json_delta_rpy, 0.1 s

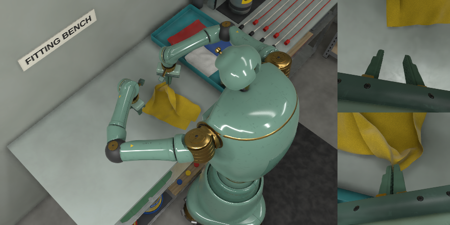R 535 -40 852, 0 0 -100, 83 56 0, 2. L 526 191 873, 0 -13 -99, -100 1 0, 40. Base. Camera -161 704 2330, 34 -36 -87, -72 -69 1

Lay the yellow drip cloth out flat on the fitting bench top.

{"right": {"position": {"x": 3.9, "y": -6.3, "z": -1.7}, "rotation": {"roll": 0.2, "pitch": -0.1, "yaw": 4.1}, "grip": 0.04}, "left": {"position": {"x": 1.2, "y": -3.4, "z": -0.3}, "rotation": {"roll": 0.4, "pitch": -0.1, "yaw": 0.0}}}
